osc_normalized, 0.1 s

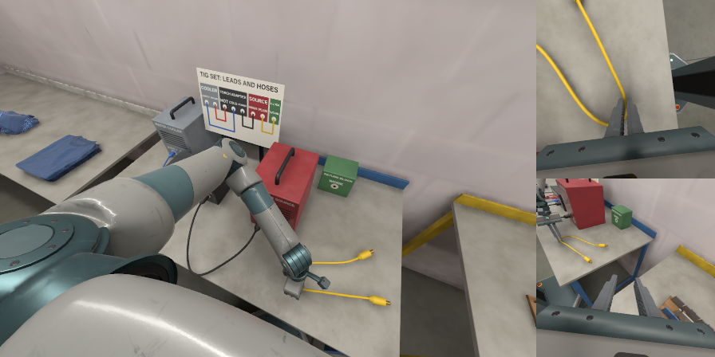R 379 -629 1102, 53 55 -64, 72 -70 -1, 39. L 318 -7 839, 0 -18 -98, -100 -1 0, 7. Base. Head 25 50. Camera 123 28 1649, 58 27 -77, 42 -91 0

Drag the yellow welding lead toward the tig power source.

[0.000, 0.000, 0.000, 0.000, 0.000, 0.000, 0.38, 0.004, 0.014, 0.000, 0.000, 0.000, 0.000, 1.00, 0.000, 0.000, 0.000, 0.000, 0.000]
